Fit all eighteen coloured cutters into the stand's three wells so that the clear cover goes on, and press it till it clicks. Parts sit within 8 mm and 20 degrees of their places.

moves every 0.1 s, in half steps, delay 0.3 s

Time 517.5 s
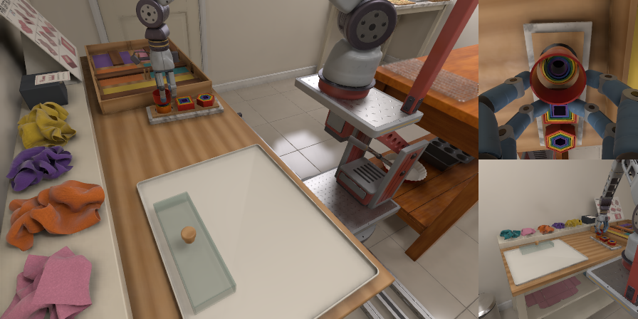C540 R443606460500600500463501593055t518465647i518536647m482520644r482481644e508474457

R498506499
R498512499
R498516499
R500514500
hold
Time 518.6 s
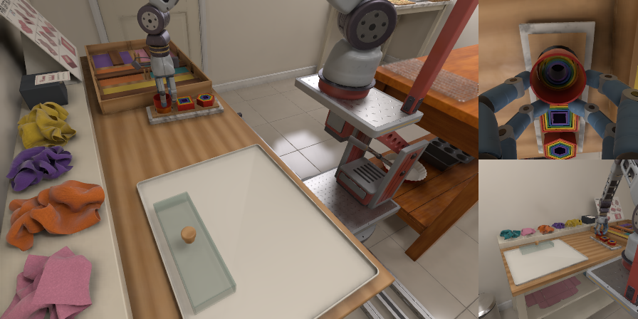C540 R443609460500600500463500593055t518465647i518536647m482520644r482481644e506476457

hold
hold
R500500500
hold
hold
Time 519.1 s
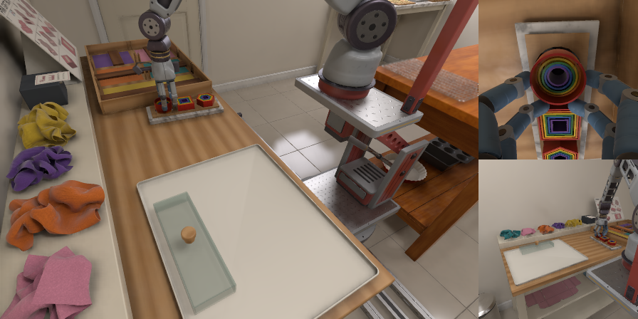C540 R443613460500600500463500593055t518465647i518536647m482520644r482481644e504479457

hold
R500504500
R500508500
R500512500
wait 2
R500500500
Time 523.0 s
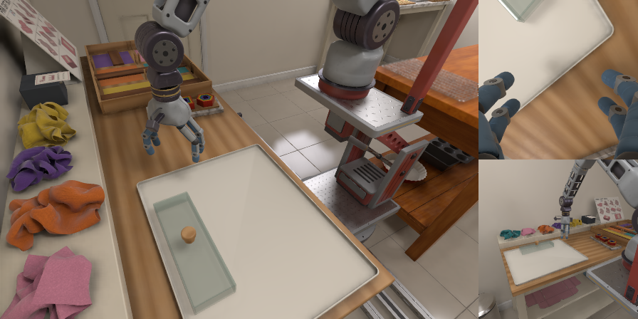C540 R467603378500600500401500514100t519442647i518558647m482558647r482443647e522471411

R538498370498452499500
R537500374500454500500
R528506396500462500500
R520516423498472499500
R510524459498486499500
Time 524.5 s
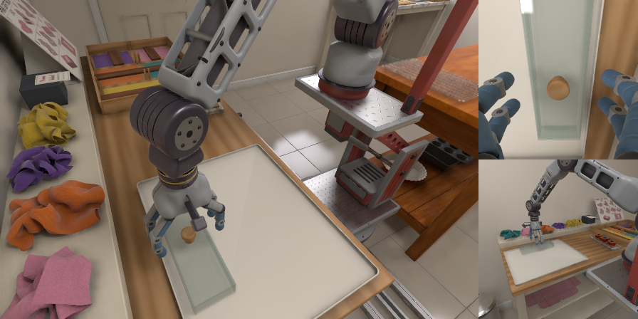C540 R481608327500600500413500450100t519442647i518558647m482558647r482443647e530487383

R499542506
R499548502
R500540500
R500528500t500502500i500499500m500499500r500501500
R500514500t500505500i500495500m500495500r500504500
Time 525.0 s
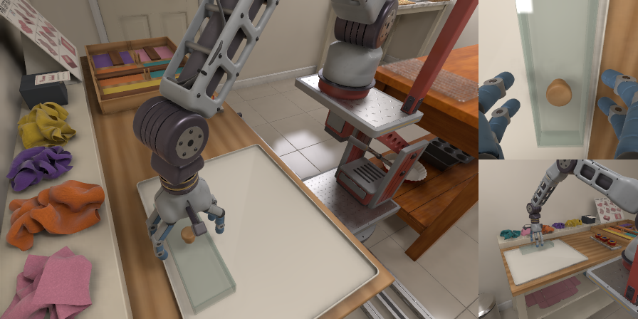C540 R481612327500600500413500451100t519442647i518558647m482558647r482443647e529490382

Rt500509500i500492500m500492500r500508500
R500502500t500510500i500489500m500490500r500510500
R500502500t500508500i500489500m500489500r500511500
R500504500t500505500i500495500m500490500r500510500
Rt500494500i500498500m500499500r500501500
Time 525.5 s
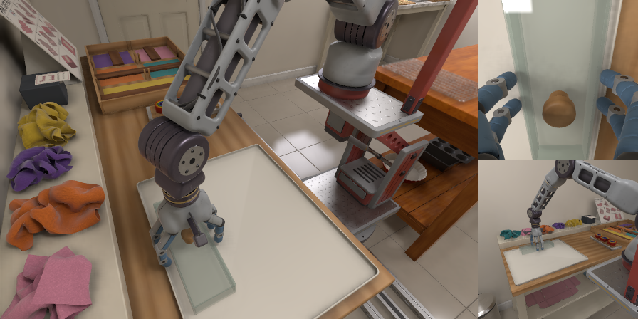C540 R481620327500600500413500451094t519445647i518555647m482556647r482445647e528494381

R500504500t500506500i500482499m500483499r500517499
R500502500t500519498i500465494m500466494r500534494
R501486503t500529496i500455489m500455489r500546489
R501466503t500527496
R499436506500502500500m500458490
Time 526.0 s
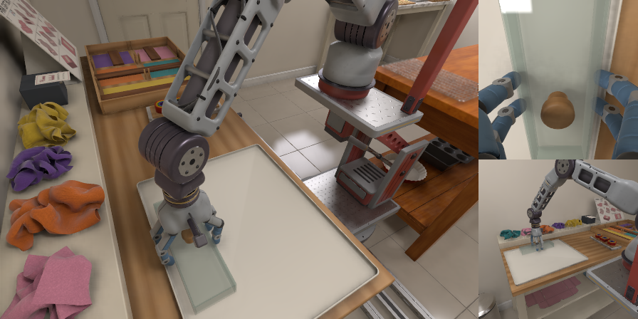C540 R481620327500600500413500451079t518452647i518547646m482547647r482452647e528495381

R497420516500506500500
R492432540500514500500
R487460567500524500500
R484482587500532500500
R481494602500536500500
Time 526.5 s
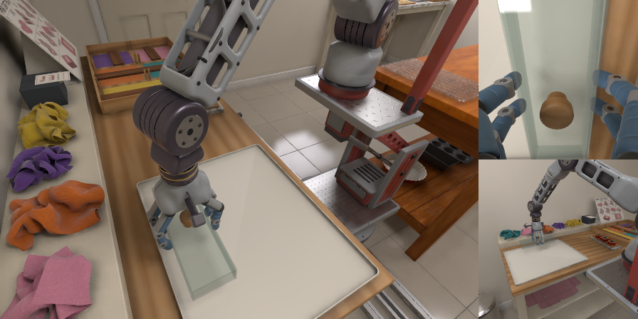C540 R481609329500600500412500452077t518452647i518545646m482545646r482452647e530487384

R481500606501536498500
R479500607501538498500
R480498605500538500500
R481500608502538501500
R481498608502536501500
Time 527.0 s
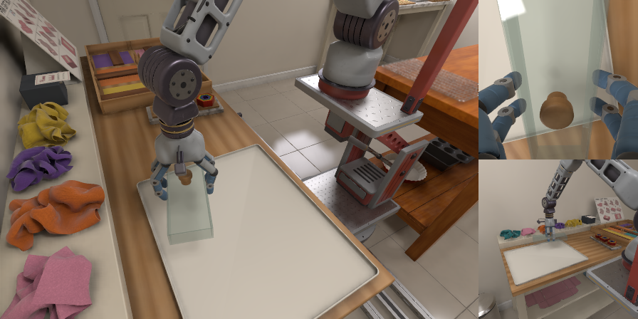C540 R476604355500600500402500482077t518452647i518545646m482545646r482452647e528475397

R481500606500538500500
R481498606500538500500
R483498607501538498500
R481498606503536499500
R482500604502536501500
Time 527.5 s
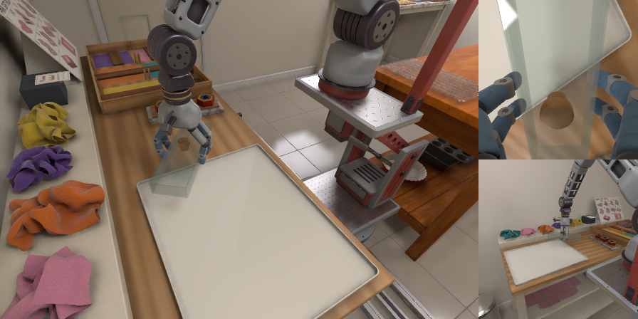C540 R472604380500600499401500514077t518452647i518545646m482545646r482452647e524469412

R480500605502538501500
R479498607500538500500
R480498605500538500500
R482498604500538500500
R482500604502538501500
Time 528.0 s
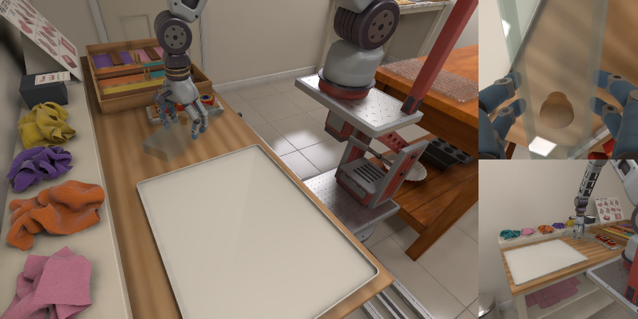C540 R466604411500600500413500550077t518452647i518545646m482545646r482452647e520465428

R482500609503536499500
R483498607503536499500
R481496606500538500500
R481498602500536500500
R484500596502534501500
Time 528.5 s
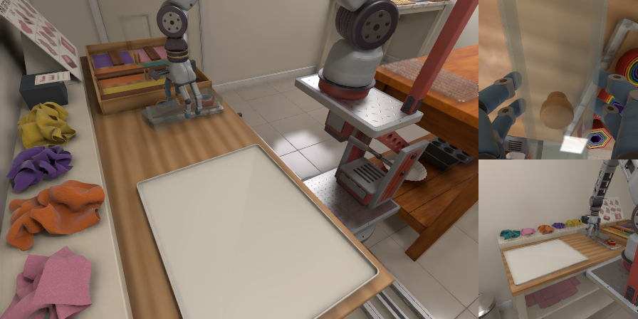C540 R461604440500600500435500576077t518452647i518545646m482545646r482452647e517465444

R487502576502528501500
R491504553502518501500
R494514528500510500500
R498518510
R499514502
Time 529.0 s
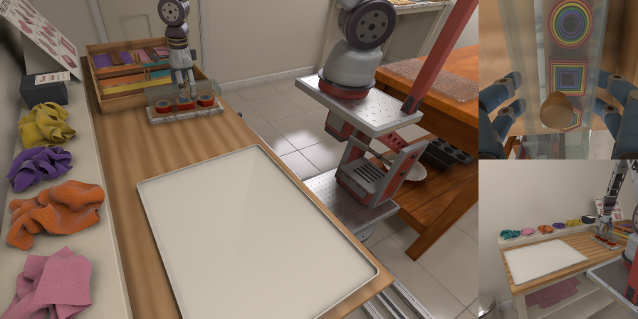C540 R457604463500600500461500592077t518452647i518545646m482545646r482452647e515466458

hold
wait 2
R499502502
R496506503499500497500
R496510503497500496500
R496510503495498496500
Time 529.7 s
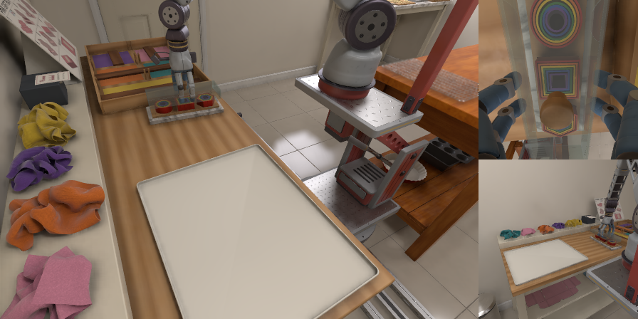C540 R457607466500600500463500593077t518452647i518545646m482545646r482452647e513469460

R496510503
R496510503496500498500
R496510503496500498500
R496510503
R497510501499500497500
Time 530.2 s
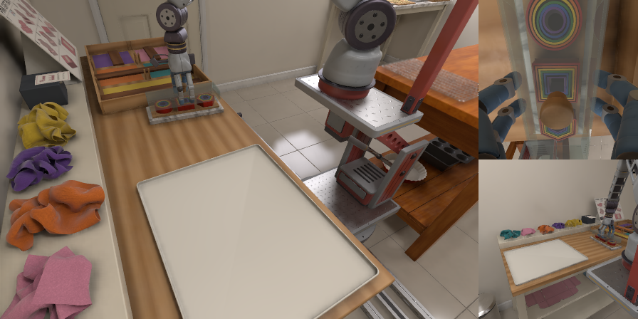C540 R456609466503600497463503593077t518452647i518545646m482545646r482452647e511471462

R499508502
R500508500
R500510500
R500510500
R502508501
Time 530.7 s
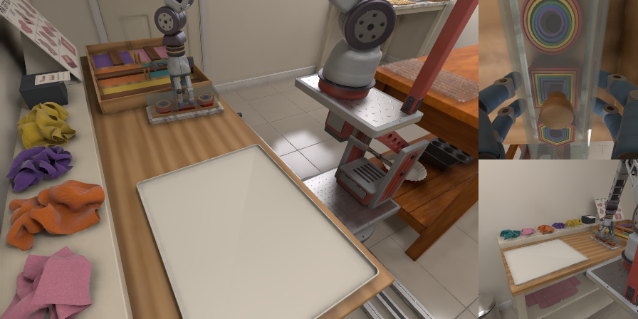C540 R455612467505600495463506593077t518452647i518545646m482545646r482452647e509474463

R504504500
R508502497
R509500495
R507500494502500501500
R506502496504500502500
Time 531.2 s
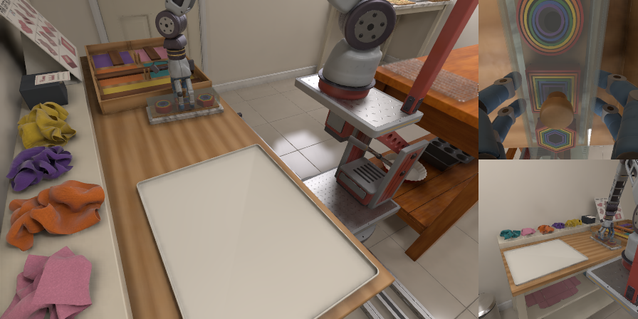C540 R456615467505600495463506593077t518452647i518545646m482545646r482452647e508475463

R506504496505500504500
R506504496505500504500
R505506498505498504500
R503508499505500503500
R500506500
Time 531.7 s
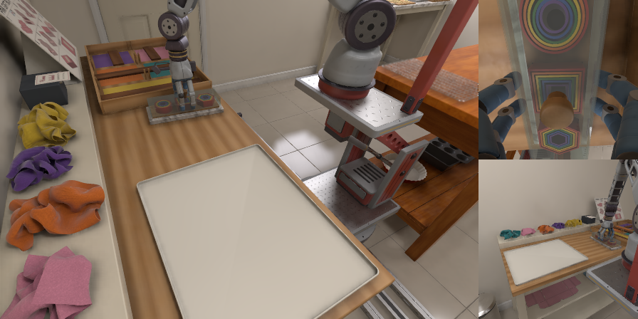C540 R457615466502600498463503593077t519452647i518545646m482545646r482453647e508474462

R499506502
R499510502
R499514502
R499518502
R501522503
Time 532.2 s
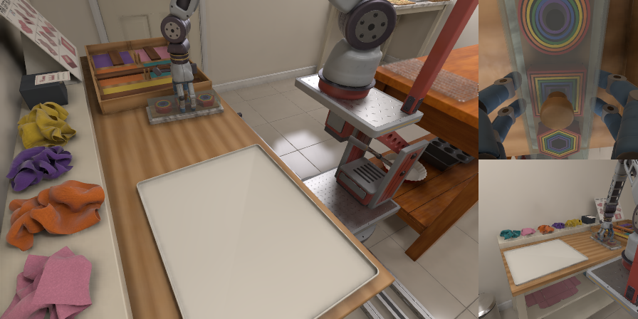C540 R457616466500600501463499593077t519452647i518545646m482545646r482453646e508475461

R502524501
R502526501
R500500500
hold
hold
hold
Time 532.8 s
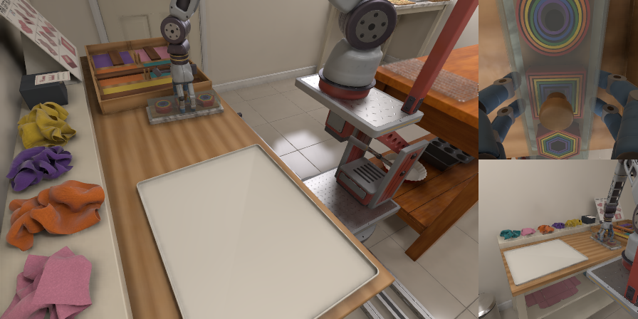C540 R456617466500600500463500593077t518452646i518545646m482545646r482452646e507475461

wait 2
R501504503t500514500i500478498m500478498r500524498
Rt500499500i500500501m500500501r500500501
Ri500501500m500501500
R502502501r500501500
R502500501t500501500i500501500m500501500r500501500
R500496500t500499500r500500499
R500486500t500496500i500505500m500505500r500496500
R500470500t500493500i500509500m500509500r500492500
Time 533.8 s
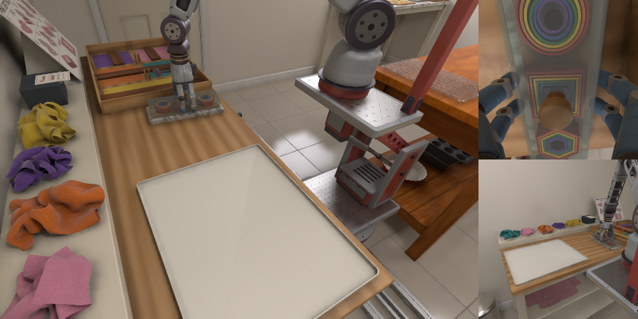C540 R456617466500600501463499593081t518449646i518547646m482547646r482449647e508475461

R503448499t500491500i500512500m500511500r500490500
R501430498t500494500m500509500
R500416500r500498500
R500416500
R500430500
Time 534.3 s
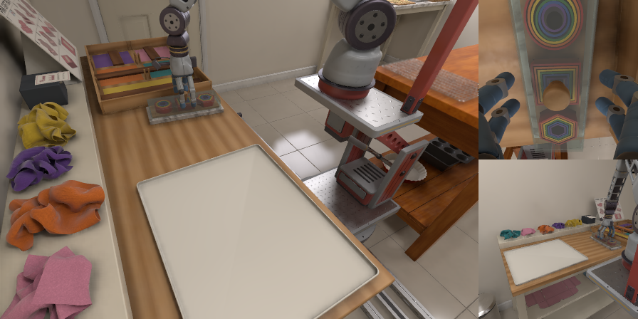C540 R457609466500600501463499593100t519441646i518557647m482557647r482441647e511471460

R500452500
R500476500
hold
hold
R500500500
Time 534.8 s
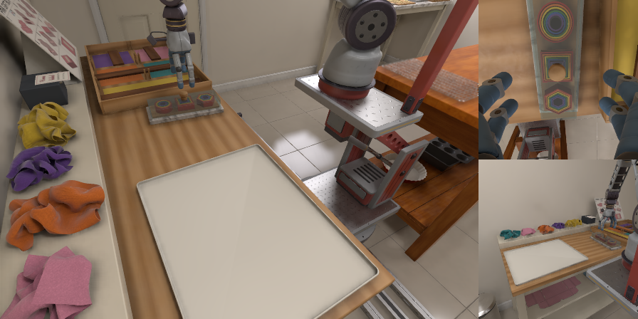C540 R457591466500600501463499593104t519440646i518560647m482560647r482440647e521460459

hold
hold
hold
hold
hold
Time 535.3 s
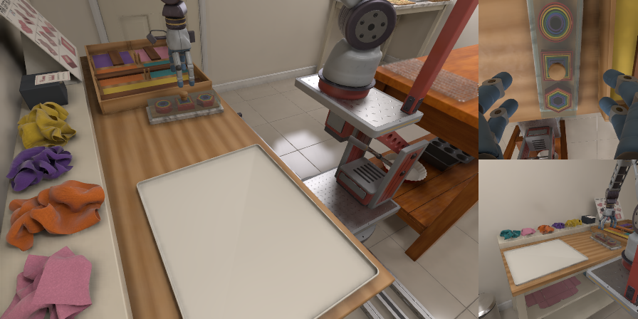C540 R457591466500600501463499593104t519440646i518560647m482560647r482440647e522460459

hold
hold
hold
hold
hold
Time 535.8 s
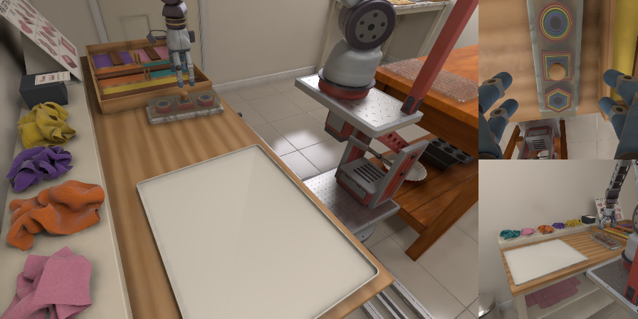C540 R457591466500600501463499593104t519440646i518560647m482560647r482440647e522460459

done
